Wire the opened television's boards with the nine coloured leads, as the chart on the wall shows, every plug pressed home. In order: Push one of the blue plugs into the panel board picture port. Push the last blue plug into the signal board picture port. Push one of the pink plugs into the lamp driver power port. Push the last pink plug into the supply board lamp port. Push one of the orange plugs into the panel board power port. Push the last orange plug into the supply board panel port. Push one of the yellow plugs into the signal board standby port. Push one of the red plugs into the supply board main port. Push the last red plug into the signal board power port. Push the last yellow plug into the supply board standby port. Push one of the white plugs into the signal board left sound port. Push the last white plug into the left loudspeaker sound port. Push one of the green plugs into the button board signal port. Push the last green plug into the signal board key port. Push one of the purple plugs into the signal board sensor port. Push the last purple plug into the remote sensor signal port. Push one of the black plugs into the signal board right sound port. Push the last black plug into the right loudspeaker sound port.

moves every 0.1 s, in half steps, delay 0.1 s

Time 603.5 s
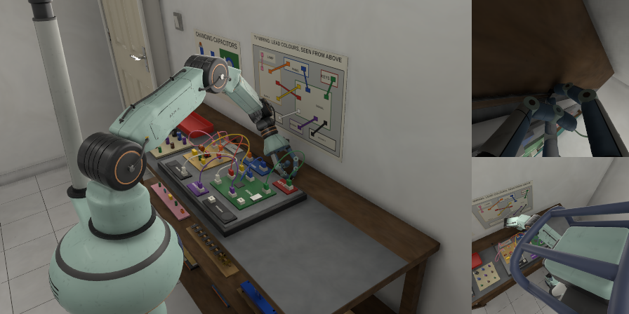C528 R530681549534576445540435435023t500528602i512508647m487509647e471578528

Ri498496499
hold
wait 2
R500504500
R500500500
hold
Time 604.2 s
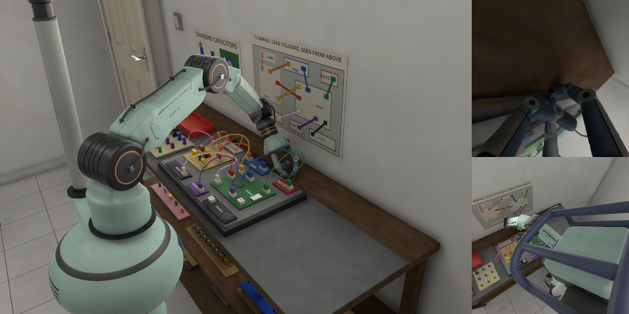C528 R530681549534576445540435435023t500528602i512508647m487508647e471578528

Ri496496498m505496498
Ri494496498m506497498
Ri493496497m507497498
Ri495497500m504498500
Ri486492492m514492492
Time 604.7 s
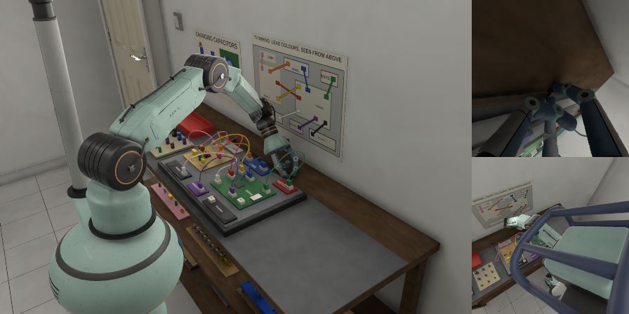C528 R530680549534576445540435435022t500528602i512507647m487507647e471577528

hold
hold
Rt500500499i488494492m513494492
Rm513495493
hold
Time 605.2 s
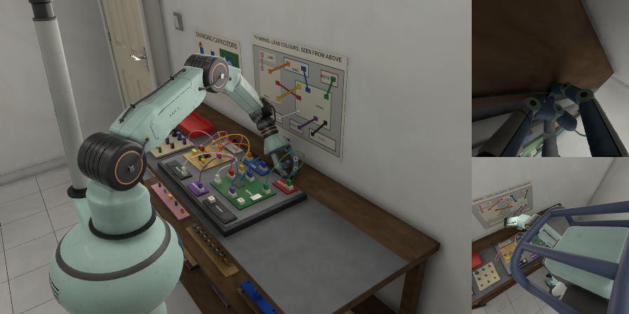C528 R531680549534576445540435435019t500528602i511505646m488505646e471577528

hold
Rt500500501i488496494
hold
hold
hold
R501494502
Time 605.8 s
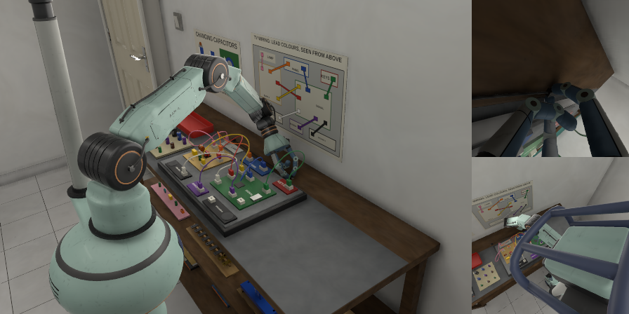C528 R531680549534576445540435435019t500528602i511505646m488505646e471577528

R500486500
R500478500
R498476501
R498484501
hold
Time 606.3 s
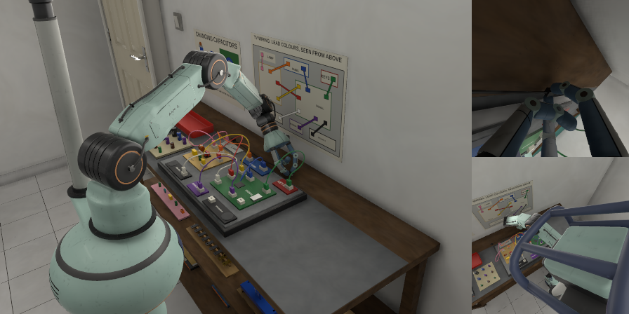C528 R531677549534577445540436435019t500528602i511503646m488502646e470574527

hold
hold
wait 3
R499500498
hold
hold
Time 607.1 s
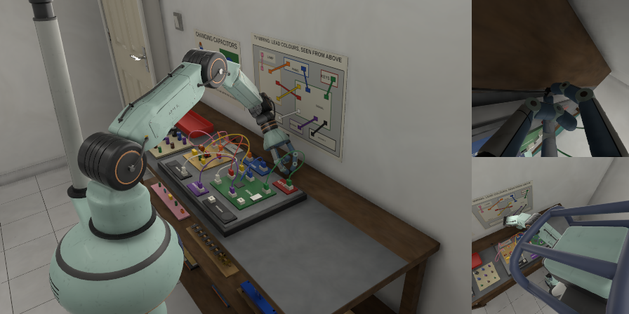C528 R530675549534577445540436435019t500528602i511503646m488502646e470574527

hold
R502476499
R505448496
R509424491500498500500
R509412486500494500500
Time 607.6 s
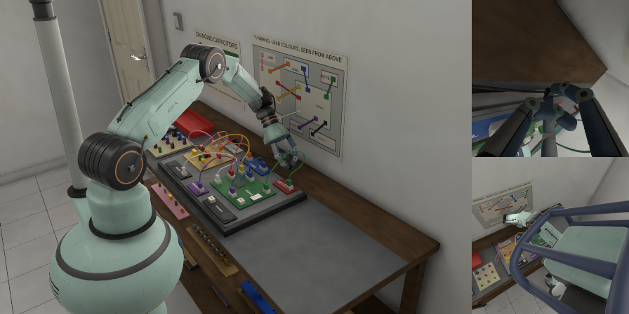C528 R531670549534577445540436435019t500528602i511503646m488502646e470570526

R513402481500490500500
R517402475498486501500
R524400468498484501500
R531406460500484500500
R535410450500486500500
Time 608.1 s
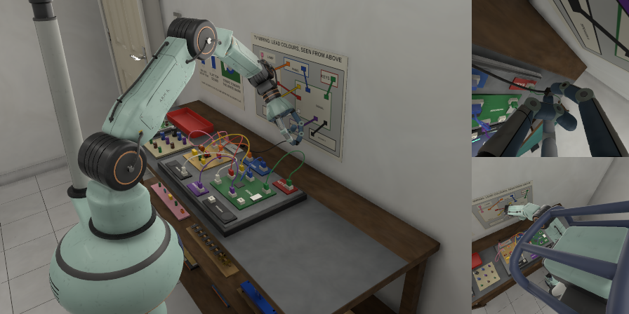C528 R535644543539577450547436439019t500528602i511503646m488502646e466550516

R538416443499490498500
R544424438497494500500
R549434432
R552444425500500500500
R553456419
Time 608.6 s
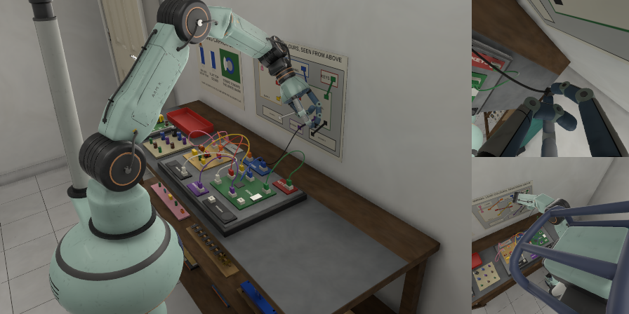C528 R548620525544577453552436444019t500528602i511503646m488502646e464536501

R554468414
R555476413
R556480410
R552484412
R543488427
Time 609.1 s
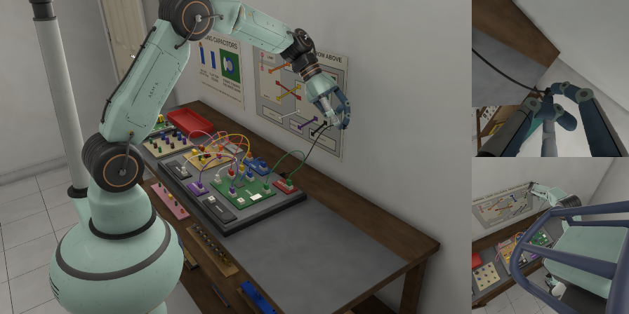C528 R563612501544577453552436444019t500528602i511503646m488502646e468531488

R536490441
R520494470
R506498491
hold
hold
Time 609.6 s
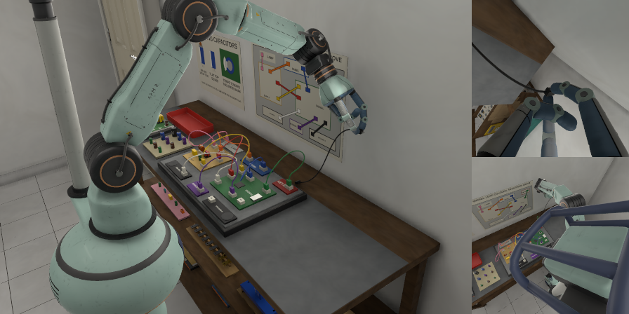C528 R570611490544577453552436444019t500528602i511503646m488502646e470531483

hold
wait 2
B499499500
B497495500
B494491500
B491486500
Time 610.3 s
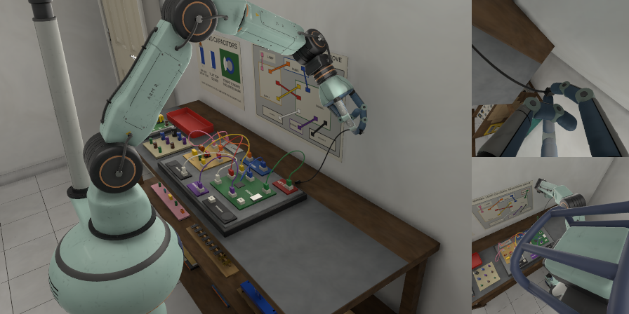C528 R569611489544576453552436444019t500528602i511503646m488502646e470531482

R500500497 B488482500
B486478500
B484474500
B481471500
B479468500
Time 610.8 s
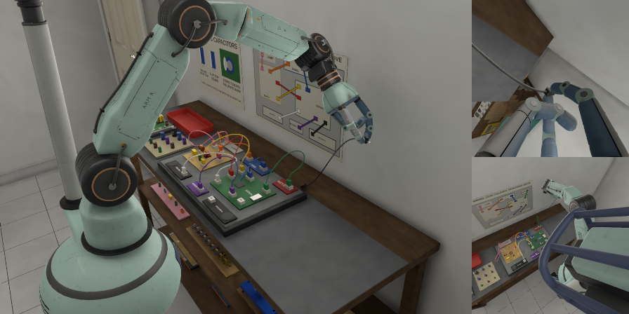C528 R569611475544577453552436444018t500528602i511503646m488502646e470531469

B478466500
B478465500
B477464500
B476463500
B477464500
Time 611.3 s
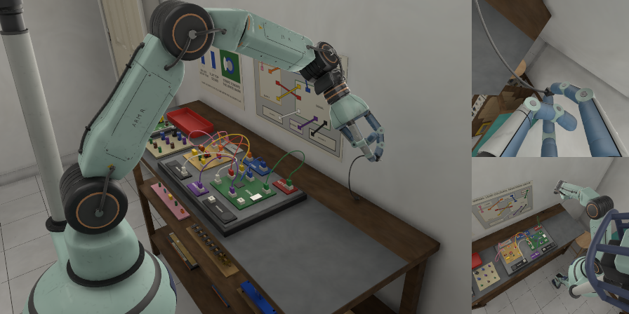C528 R569611452544577453552436444019t500528602i511503646m488502646e470531447

B477465500
B478465500
B480468500
B481470501
B483474501
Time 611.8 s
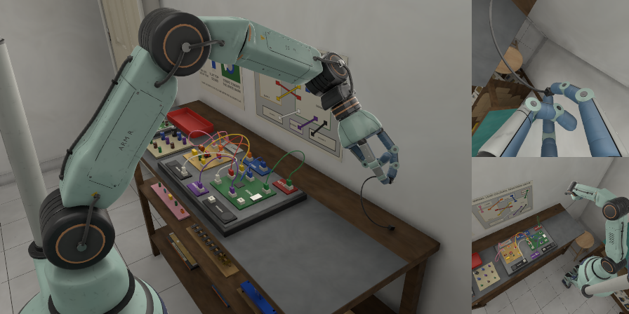C528 R569611429544577453552436444018t500528602i511503646m488502646e470531424

B485478500
B488482499
B491486500
B494490500
B497495500
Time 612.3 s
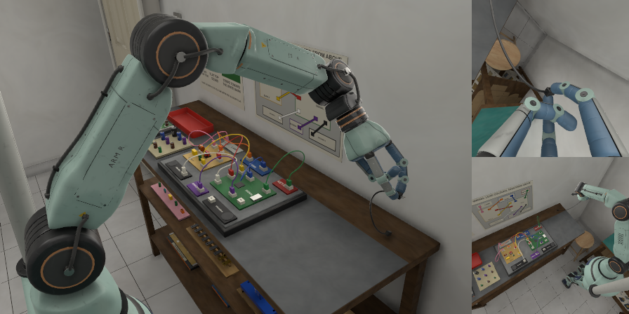C528 R569611417544577453552436444019t500528602i511503646m488502646e469531410

hold
hold
hold
hold
hold
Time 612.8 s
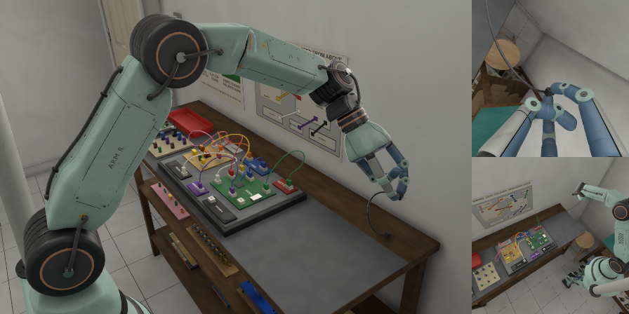C528 R569611416544577453552436444018t500528602i511503646m488502646e469531409

hold
R484504519500496503500
R468510538501492504500
R453516551518496504500
R444520558536504506500
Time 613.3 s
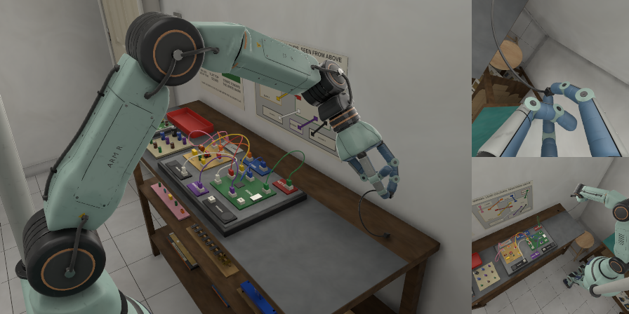C528 R564612422544578456555438445019t500528602i511503646m488502646e468530410

R441520555549512506500
R443520554559520506500
R446518552561524505500
R449516552559528506500
R451518548557532508500
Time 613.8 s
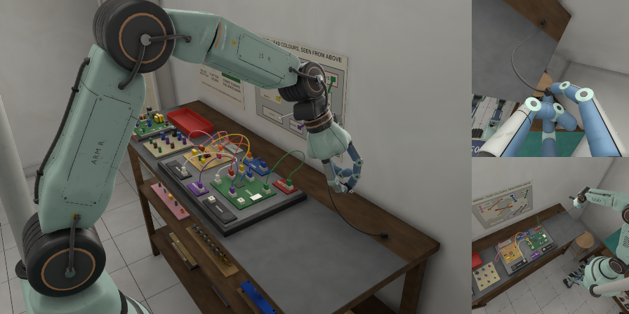C528 R550618436537592488548470417018t500528602i511503646m488502646e458523405

R451522548556536509500
R453526544553538508500
R453526544550540508500
R451526548548544507500
R447528553545548507500
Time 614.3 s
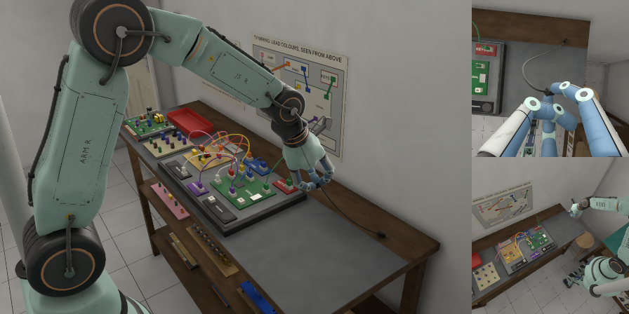C528 R535625452534591525512522403019t500528602i511503646m488502646e452519401

R438534565542550504500
R434538573538550502500
R437538570534544502500
R441538565532536504500
R439538569534534505500
